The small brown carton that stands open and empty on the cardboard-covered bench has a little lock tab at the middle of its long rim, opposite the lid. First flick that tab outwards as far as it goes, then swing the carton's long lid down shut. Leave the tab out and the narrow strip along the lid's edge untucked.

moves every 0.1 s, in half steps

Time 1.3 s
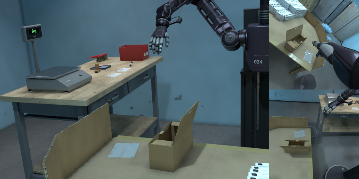C515 R526564650501600506457506410000t543577575i524604596m504559600r489570601l472574589e583503718

Rt485490505i500490505r502462449l510457459
Rt491494502i499493503l506486468
Rt497498500m500500494
Rt499498500m500501495r500500497l501501495
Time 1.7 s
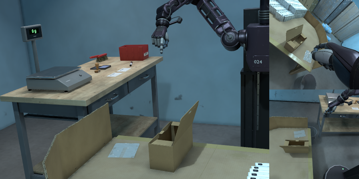C515 R526564650501600506457506410000t528567580i524593602m505533558r491532550l481530550e583503718

R500500498i500499500
R494502496494498502500m500500498
R484504492484498504500e484522518
R470508488472498508500l500500499e474538530
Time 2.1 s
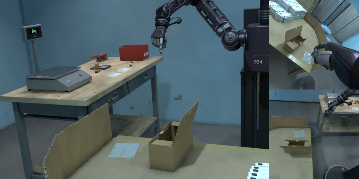C515 R525565649500600501458501409000t527565580i524592602m505534554r491531549l482531546e582504720

R454514484464498514500e464554536
R442522480456500518500e452572542
R430532476454504522500e442590542
R420544472454510524500e436604534
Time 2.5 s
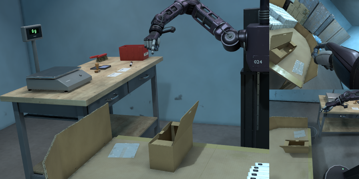C515 R513567645490596474459472413000t527565580i524592602m505534554r491531549l482531546e573517727

R416558462460518526500e430618520
R416578452468524526500e426628502
R426594436482526524500
R442612418498526522500e424630454
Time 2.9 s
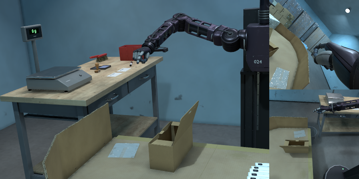C515 R496580636470585457455447428000t527565580i524592602m505534554r491531549l482531546e559541728

R466618400516524518500e428620430
R494620384532516514500e432602404
R522612376548506514500
R546594374560494514500
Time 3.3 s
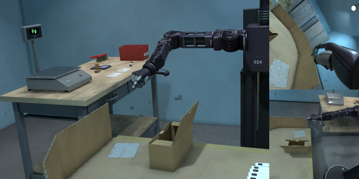C515 R492603616457587476453455424000t527565580i524592602m505534554r491531549l482531546e546561711

R564574382568484516500e464550370
R576548396570476518500e474512368
R576520412570472522500e484478374
R572502430568470522500e494468384
